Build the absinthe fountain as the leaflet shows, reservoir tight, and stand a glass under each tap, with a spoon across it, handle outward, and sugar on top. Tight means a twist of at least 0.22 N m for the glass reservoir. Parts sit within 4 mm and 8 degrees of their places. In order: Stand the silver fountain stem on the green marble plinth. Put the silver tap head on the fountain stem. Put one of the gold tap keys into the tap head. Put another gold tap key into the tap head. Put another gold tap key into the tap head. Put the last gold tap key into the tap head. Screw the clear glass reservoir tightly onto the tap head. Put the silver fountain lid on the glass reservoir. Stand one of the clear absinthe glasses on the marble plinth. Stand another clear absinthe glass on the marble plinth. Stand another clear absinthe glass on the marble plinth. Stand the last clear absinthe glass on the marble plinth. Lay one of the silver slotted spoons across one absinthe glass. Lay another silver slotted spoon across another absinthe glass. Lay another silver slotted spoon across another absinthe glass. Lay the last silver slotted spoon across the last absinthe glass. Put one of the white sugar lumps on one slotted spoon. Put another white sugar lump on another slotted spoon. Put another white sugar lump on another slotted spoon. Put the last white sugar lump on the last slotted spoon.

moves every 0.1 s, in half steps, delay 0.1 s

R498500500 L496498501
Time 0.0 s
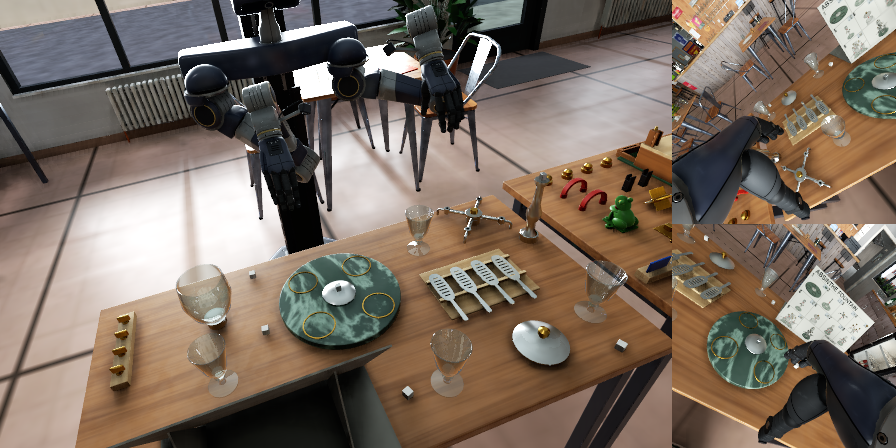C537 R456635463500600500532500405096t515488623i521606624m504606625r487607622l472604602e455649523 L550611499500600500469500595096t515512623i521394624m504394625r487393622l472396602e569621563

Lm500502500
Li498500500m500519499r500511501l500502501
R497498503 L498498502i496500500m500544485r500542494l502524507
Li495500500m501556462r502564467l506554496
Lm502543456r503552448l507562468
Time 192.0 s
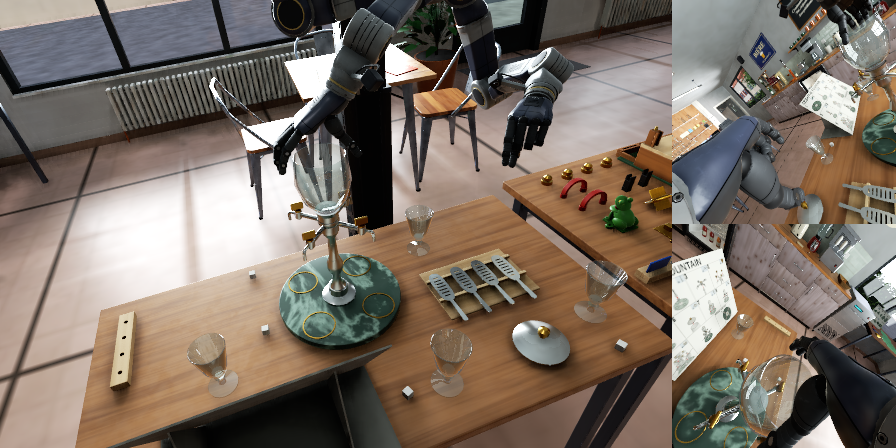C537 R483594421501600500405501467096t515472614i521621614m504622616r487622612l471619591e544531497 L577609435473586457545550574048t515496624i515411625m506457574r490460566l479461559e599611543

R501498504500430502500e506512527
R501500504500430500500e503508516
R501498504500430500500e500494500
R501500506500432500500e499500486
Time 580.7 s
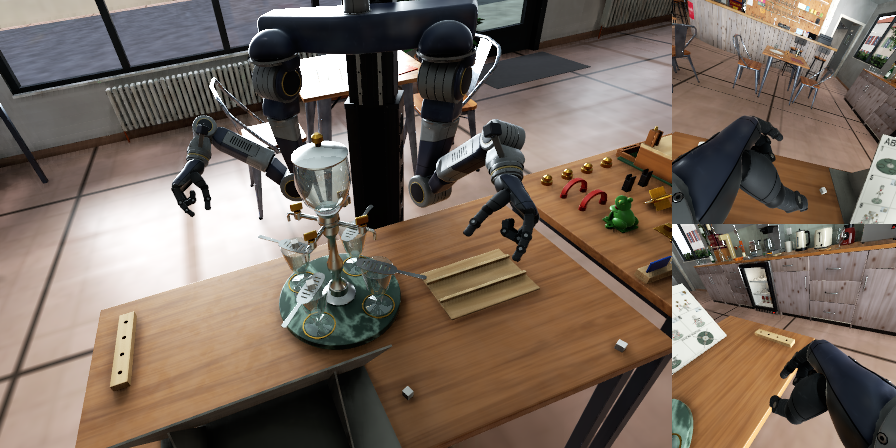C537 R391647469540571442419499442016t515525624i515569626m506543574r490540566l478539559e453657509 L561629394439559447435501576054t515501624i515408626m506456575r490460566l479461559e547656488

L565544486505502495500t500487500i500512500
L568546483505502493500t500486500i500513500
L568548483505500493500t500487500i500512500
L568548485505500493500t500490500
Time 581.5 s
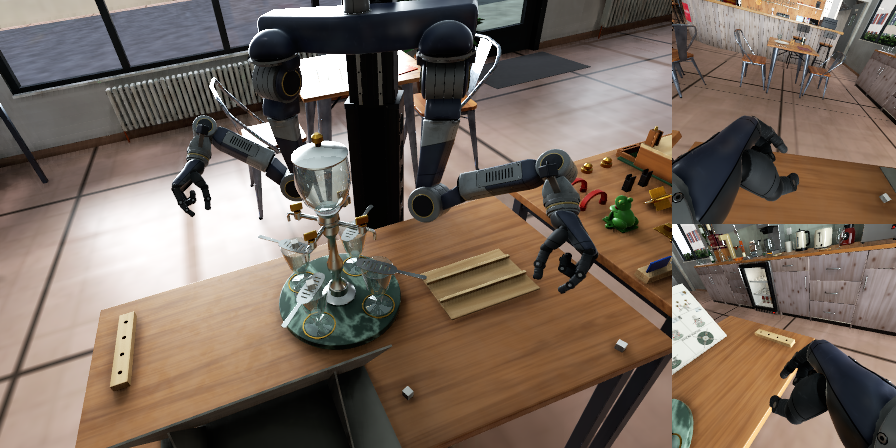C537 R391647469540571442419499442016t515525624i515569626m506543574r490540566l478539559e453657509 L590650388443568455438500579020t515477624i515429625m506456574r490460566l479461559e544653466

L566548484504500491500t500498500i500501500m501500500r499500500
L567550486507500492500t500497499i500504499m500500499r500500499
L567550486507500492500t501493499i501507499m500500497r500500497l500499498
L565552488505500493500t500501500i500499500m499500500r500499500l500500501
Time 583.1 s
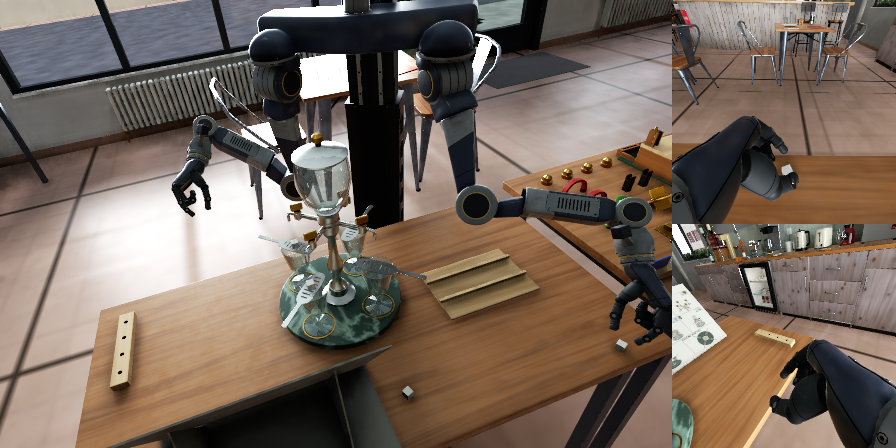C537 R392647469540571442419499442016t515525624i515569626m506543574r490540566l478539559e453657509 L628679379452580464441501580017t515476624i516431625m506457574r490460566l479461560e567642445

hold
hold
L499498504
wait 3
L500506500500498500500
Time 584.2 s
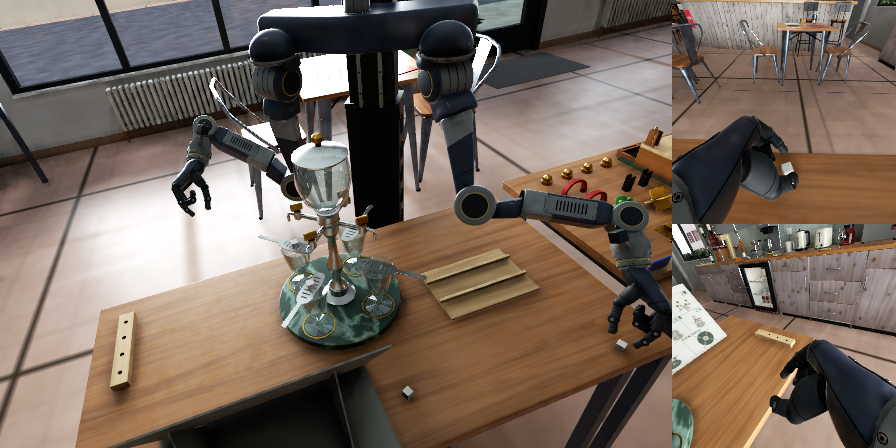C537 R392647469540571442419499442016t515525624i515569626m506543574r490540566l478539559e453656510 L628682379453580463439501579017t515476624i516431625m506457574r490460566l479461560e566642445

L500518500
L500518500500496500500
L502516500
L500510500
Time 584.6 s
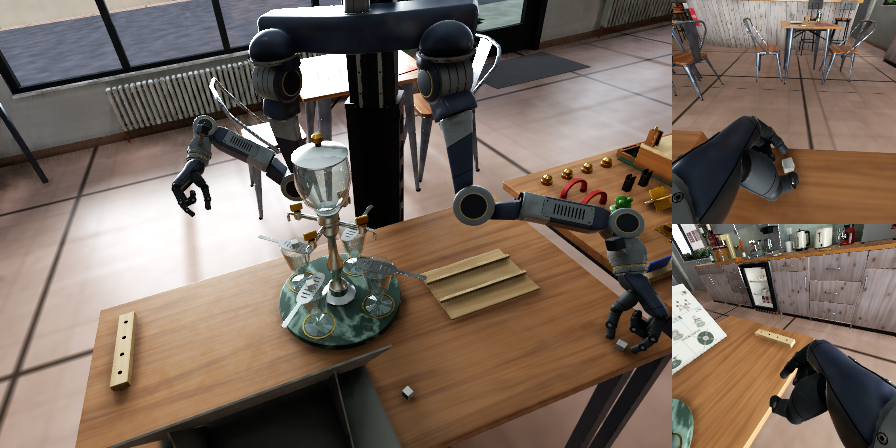C537 R392647469540571442419499442016t515525624i515569626m506543574r490540566l478539559e453656510 L628686379454580462437500578017t515476624i516431625m506457574r490460566l479461560e565643446

hold
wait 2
Lt500494500i499503500
hold
Li500504500
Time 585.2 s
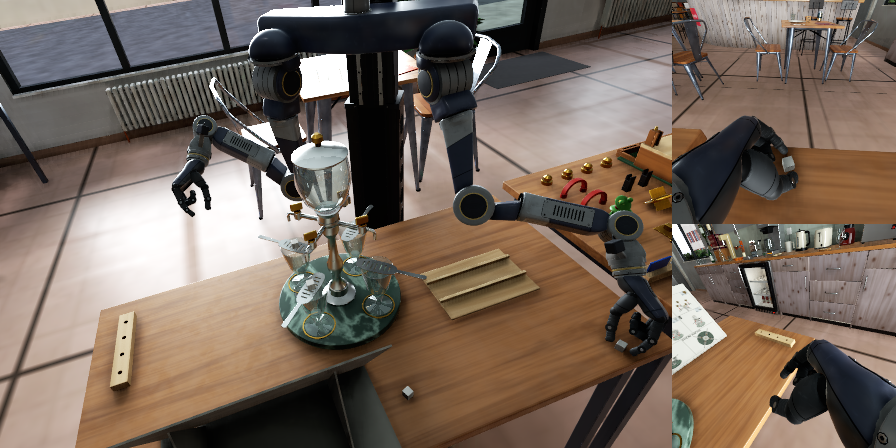C537 R392647469540571442419499442016t515525624i515569626m506543574r490540566l478539559e453656510 L628687378454580462437500577014t515473624i515432625m506457574r490460566l479461560e565643446

Lt500495500i500504500
Lt500496500i500504500
Lt500496500i500504500
Lt500496500i500504500
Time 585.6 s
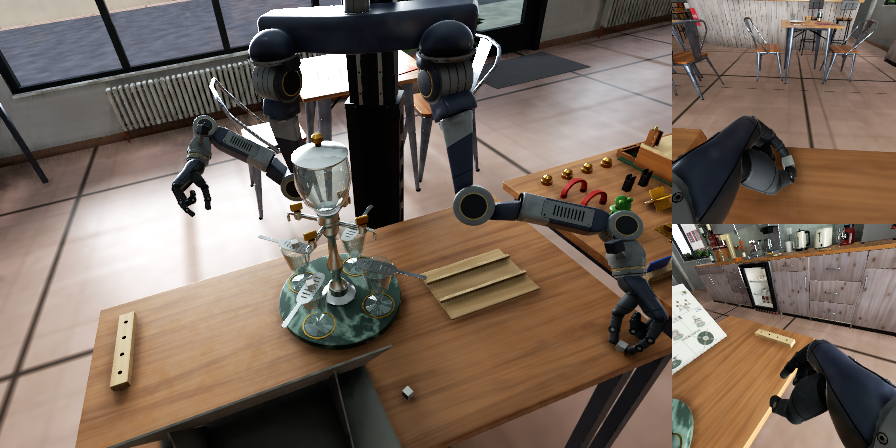C537 R392647469540571442419499442016t515525624i515569626m506543574r490540566l478539559e453656510 L628687378454580462437500577006t515467624i515436625m506457574r490460566l479461560e565643446

Lt500496500i501505500
Lt500499499i500502499
Lt500495498i501505498m500500499r500500499l500500499
Lt501493498i501506498m500500497r500500497l501500497
Lt501492498
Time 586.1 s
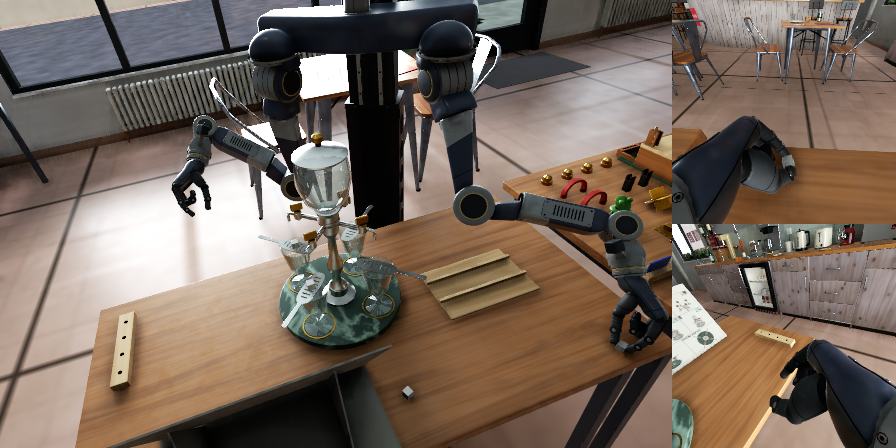C537 R392647469540571442419499442016t515525624i515569626m506543574r490540566l478539559e453656510 L628687378454580462437500577004t515466624i515438625m506457574r490460566l479461560e565643446

Lm500500497r500500497
Lt501494498m500500497r500500497l500500497
Lm500500497
L498494502i501507498m500500497r500500497
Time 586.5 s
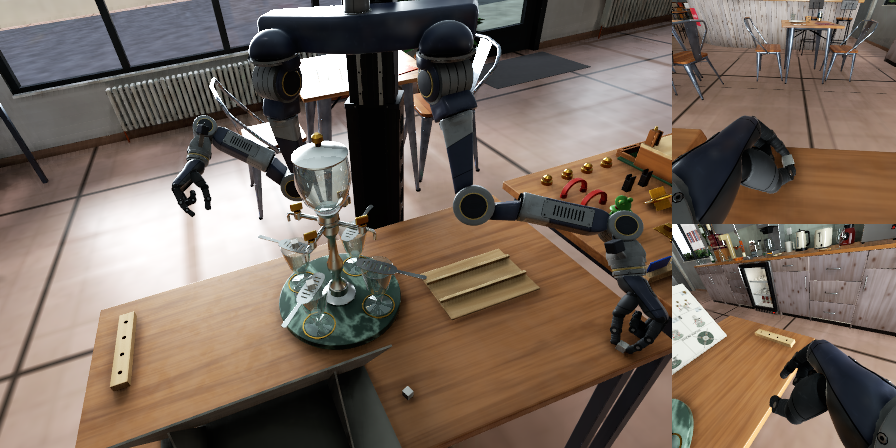C537 R392647469540571442419499442016t515525624i515569626m506543574r490540566l478539559e453656510 L628687378454580462437500577003t515465624i516438625m506456570r490460562l479461556e565643446

L498484502m500500497l500499498
L498478502
L498476502m500500497r500499498
L500480502
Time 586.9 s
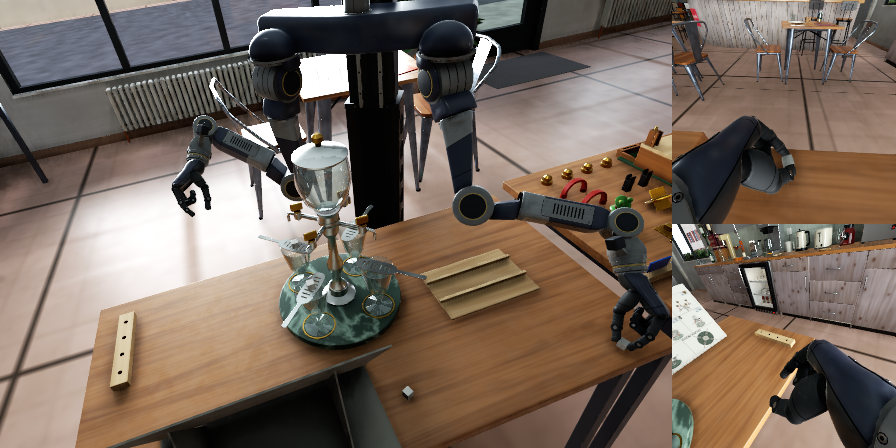C537 R392647469540571442419499442016t515525624i515569626m506543574r490540566l478539559e453656510 L628685379454580462437500577003t516465624i516438625m507456566r490460559l479460554e565643446

Lm500499498r500499499l500499499
L500496502
Lr499498499
hold
L497494503
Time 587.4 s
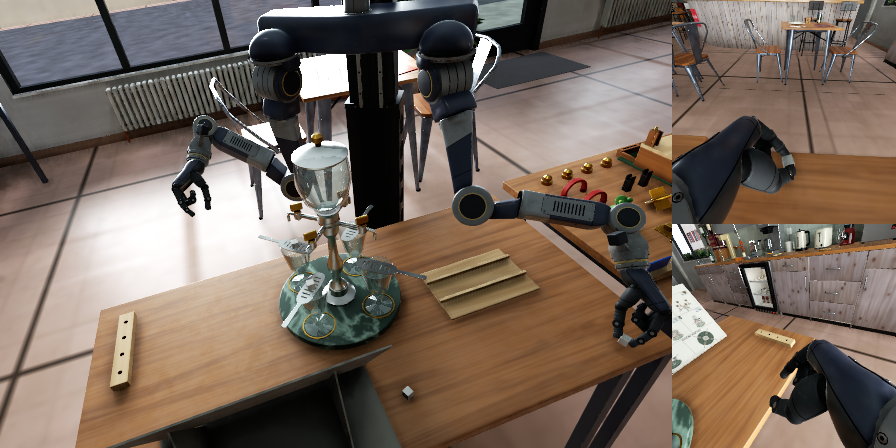C537 R392647469540571442419499442016t515525624i515569626m506543574r490540566l478539559e453656510 L628682379454580462437500577004t516465624i516438625m507455564r490459558l478459552e565643446

L489486506
L476472513
L462454522
L451444527
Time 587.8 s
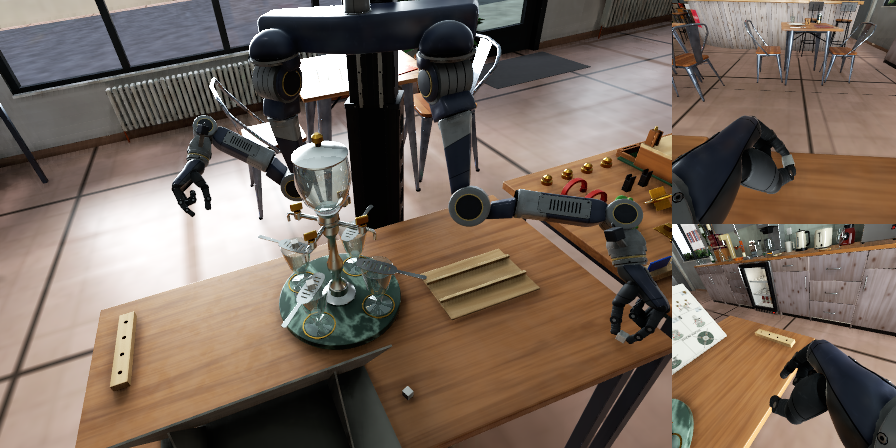C537 R392647469540571442419499442016t515525624i515569626m506543574r490540566l478539559e453656510 L626679380454580462437501577004t516465624i516438625m507455564r490458557l478459552e562644447

L443442529500502500500
L437448530500506500500
L431458531498508502500e462518535
L425464530498510502500
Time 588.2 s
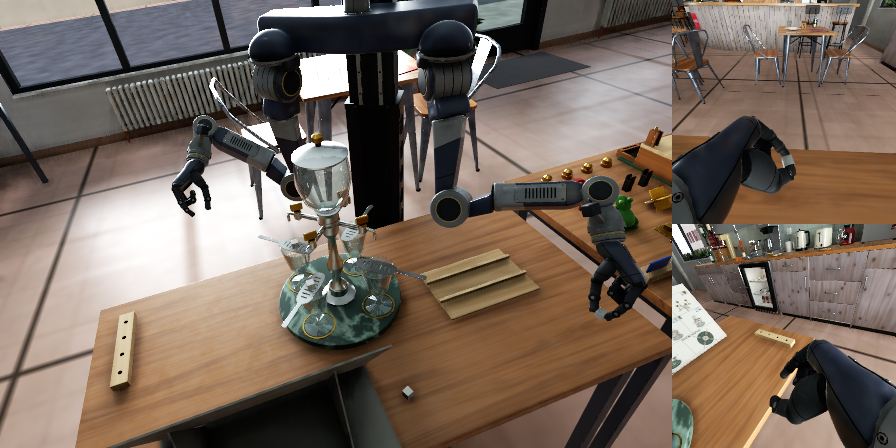C537 R391647469540571442419499442016t515525624i515569626m506543574r490540566l478539559e453656510 L616669385454580462437501578004t516465624i516438625m507455564r490458557l478459552e554649454

L419468532500510502500
L417472534500512502500
L419474534500512502500
L419474534500512502500
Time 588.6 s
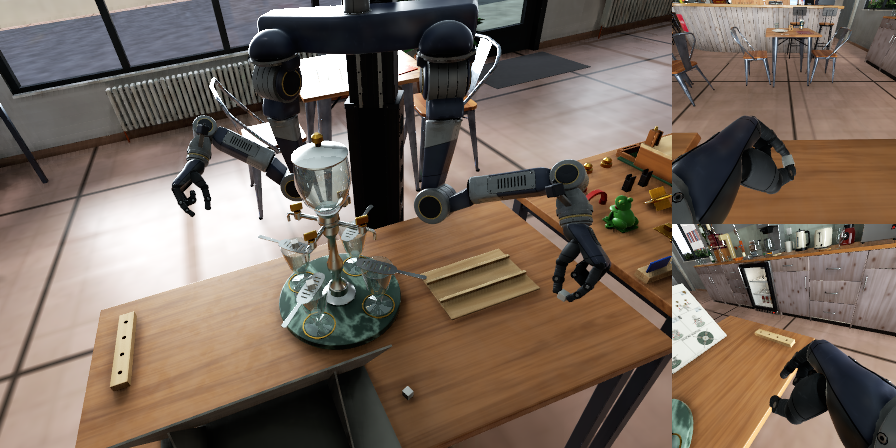C537 R391647469540571442419499442016t515525624i515569626m506543574r490540566l478539559e453656510 L597661393451580465443501582004t516465624i516438625m507455564r490458557l478459552e547653466

L417476532500512502500
L417476534500512502500
L422476535498512502500
L424474535498512500500
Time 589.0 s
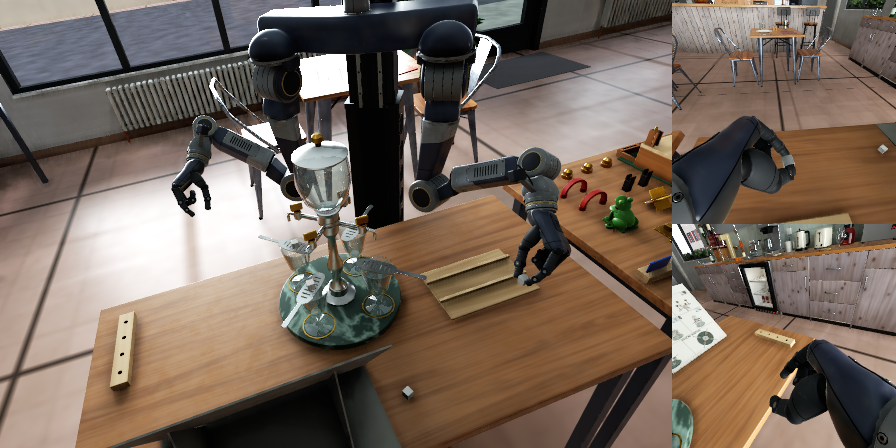C537 R391647469540571442419499442016t515525624i515569626m506543574r490540566l478539559e453656510 L579655400448580470450500587004t516465624i516438625m507455564r490458557l478459552e548656485

L423474531500512500500
L420474529500512502500
L421474531500512502500
L421474531500512500500
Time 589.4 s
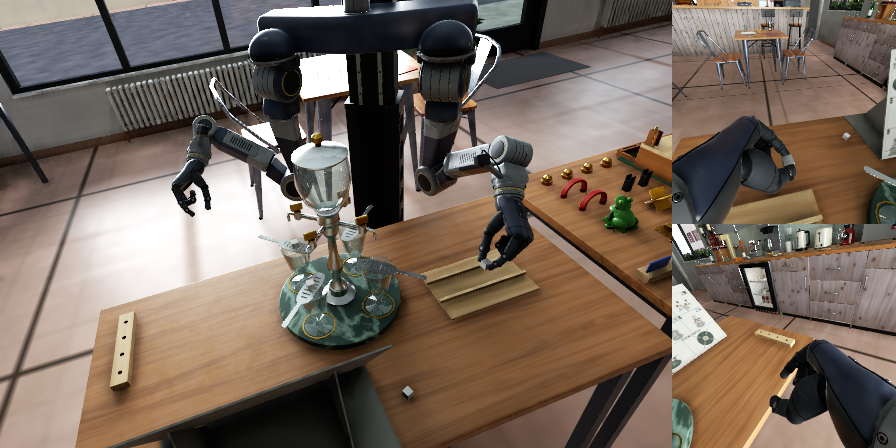C537 R391647469540571442419499442016t515525624i515569626m506543574r490540566l478539559e453656510 L561650407446580474458501591004t516465624i516438625m507455564r490458557l478459552e555655502

L420476529500510500500
L417482524500508502500
L414490518
L413498514498502500500
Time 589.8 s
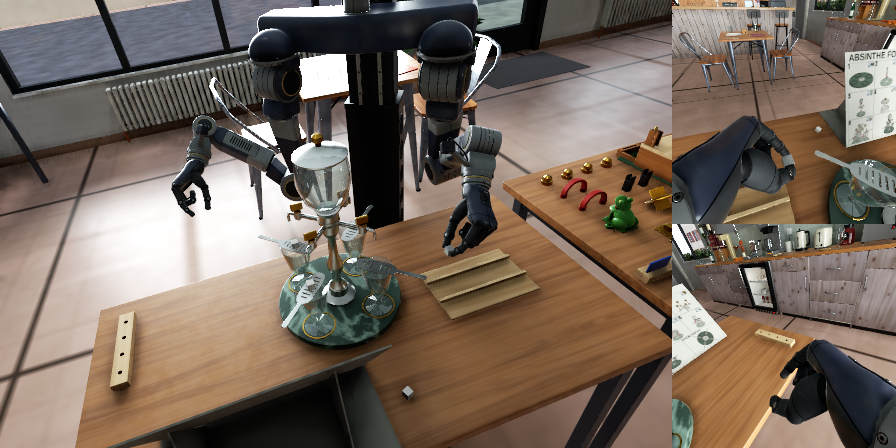C537 R391647469540571442419499442016t515525624i515569626m506543574r490540566l478539559e453656510 L543645413444580479464500593004t516465624i516438625m507455564r490458557l478459552e561653510

L415502514498502500500
L416506510
L419508505
L426514499
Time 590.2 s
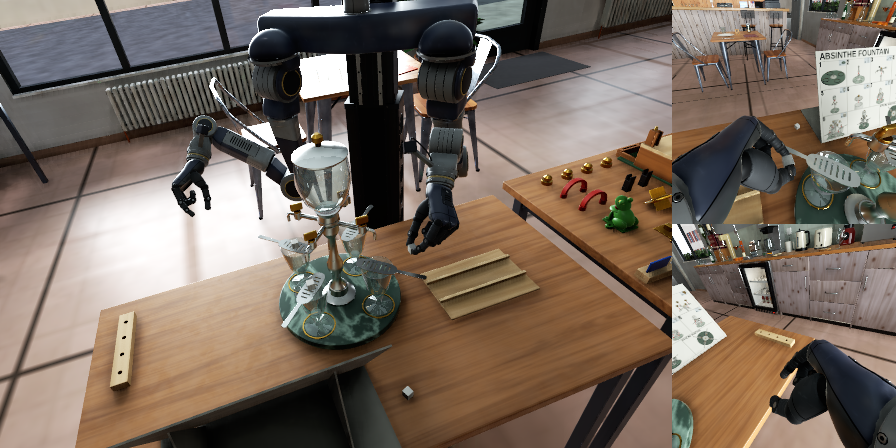C537 R391647469540571442419499442016t515525624i515569626m506543574r490540566l478539559e453656510 L524645416444580479466501594004t516465624i516438625m507455564r490458557l478459552e567652511

L437516493
L453516492
L470512494
L485506497
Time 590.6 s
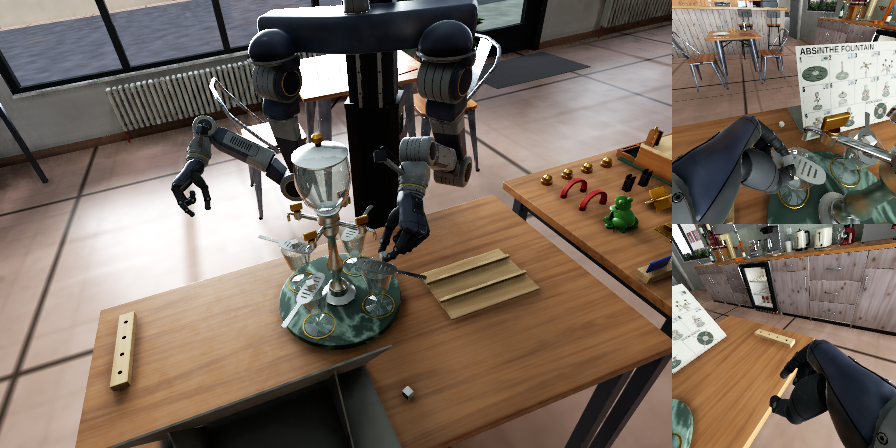C537 R391647469540571442419499442016t515525624i515569626m506543574r490540566l478539559e453656510 L510648414444580479466501594003t516465624i516438625m507455564r490458557l478459552e566654504

hold
hold
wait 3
L504500501
hold
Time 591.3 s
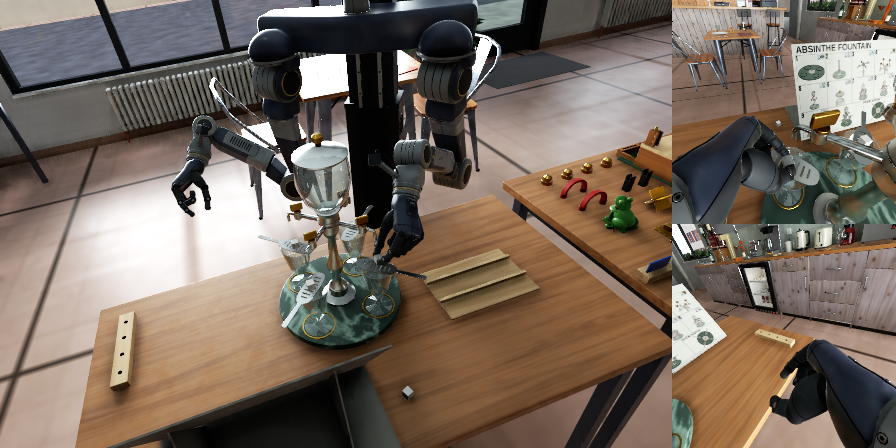C537 R391647469540571442419499442016t515525624i515569626m506543574r490540566l478539559e453656510 L508649414444580479466501594003t516465624i516438625m507455564r490458557l478459552e566654503

hold
hold
L498500500
L496502499500498500500
L491504498
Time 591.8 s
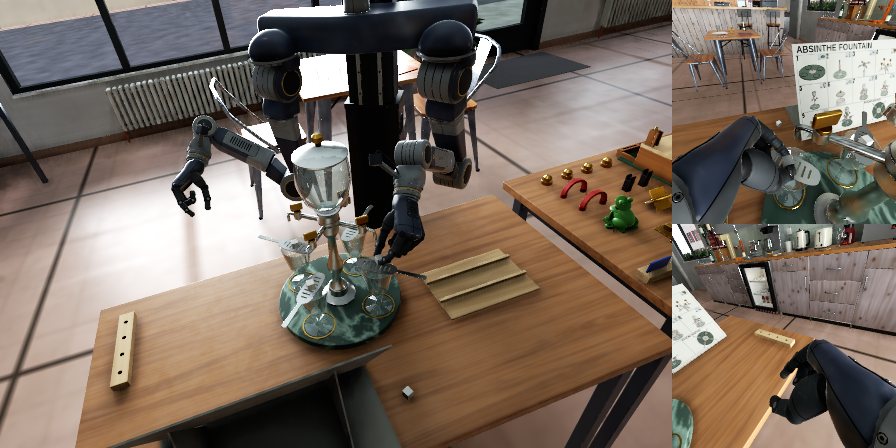C537 R391647469540571442419499442016t515525624i515569626m506543574r490540566l478539559e453656510 L509649414444580479466501594003t516465624i516438625m507455564r490458557l478459552e566654503

L489506496500496500500
L493506497
hold
L502502502
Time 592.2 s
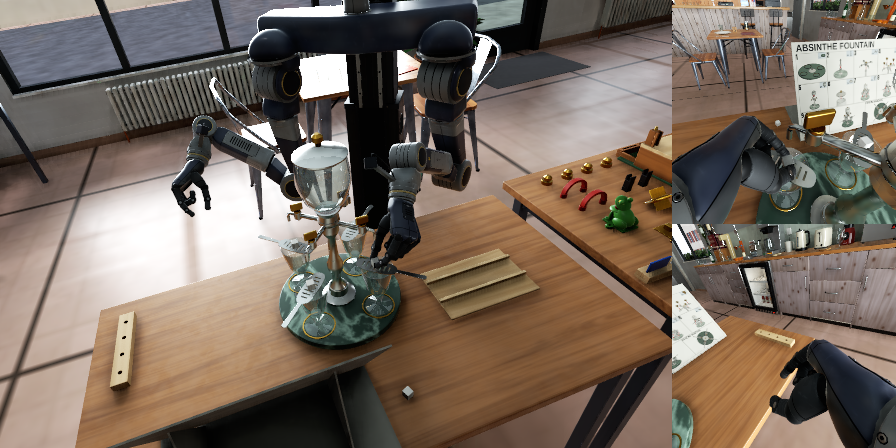C537 R391647469540571442419499442016t515525624i515569626m506543574r490540566l478539559e453656510 L507651413444580477463501593003t516465624i516438625m507455564r490458557l478459552e565654502

hold
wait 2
L500500502
L500502502
hold
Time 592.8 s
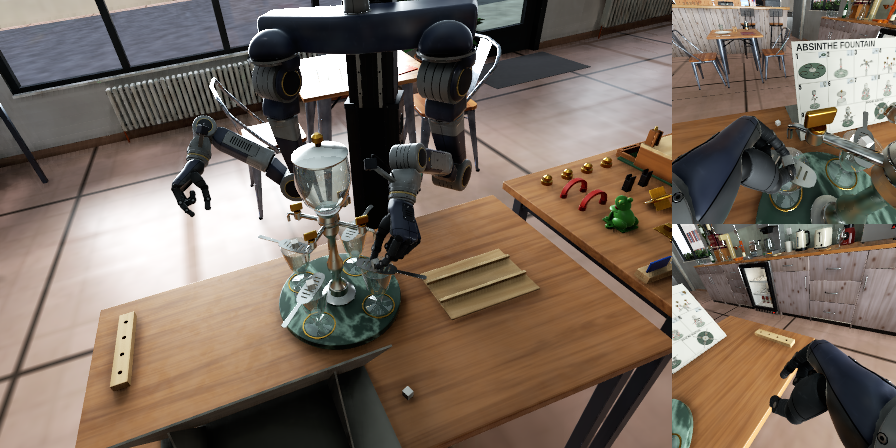C537 R391647469540571442419499442016t515525624i515569626m506543574r490540566l478539559e453656510 L507651413444580477463501593003t516465624i516438625m507455564r490458557l478459552e565654502

hold
hold
Lt501497499i500503499
Lt499500500i500501500
Lt500502500i500498500
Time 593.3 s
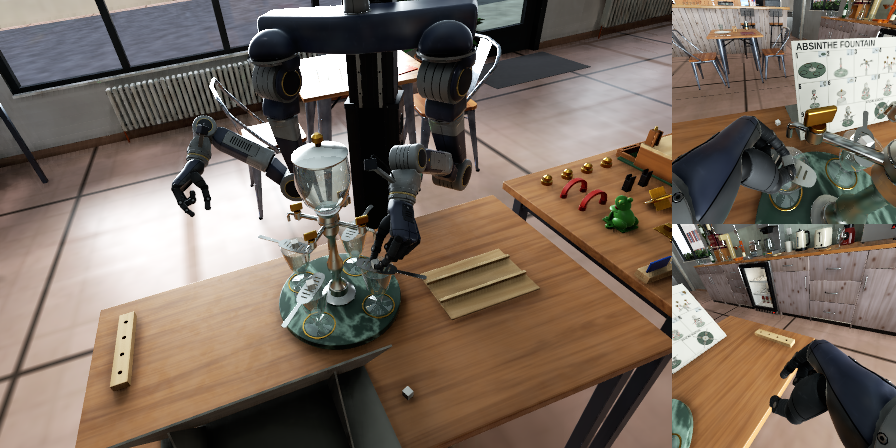C537 R391647469540571442419499442016t515525624i515569626m506543574r490540566l478539559e453656510 L507651413444580478464501593004t516465624i516438625m507455564r490458557l478459552e566654502

Lt500503500i500497500
Lt500504500i500496500
Lt500506500i500495500m500500502r500500502l500500502
Lt500506500i500497500m500502504r500500503l500500503
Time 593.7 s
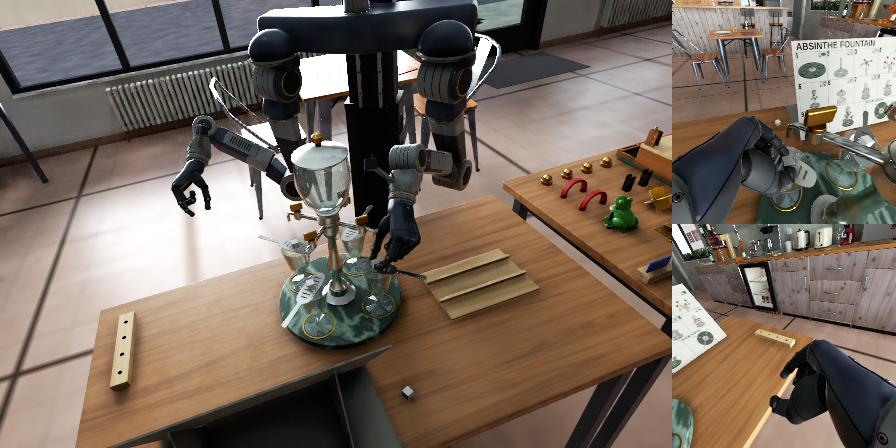C537 R391647469540571442419499442016t515525624i515569626m506543574r490540566l478539559e453656510 L507651413444580477463501593009t515469624i516435625m507455564r490458557l478459552e566654502

Lm500501507r500500504
Lm500501507r500502506l500500503
Lm500500506r501502504l501502503
Lm500500502r500502503l501502503
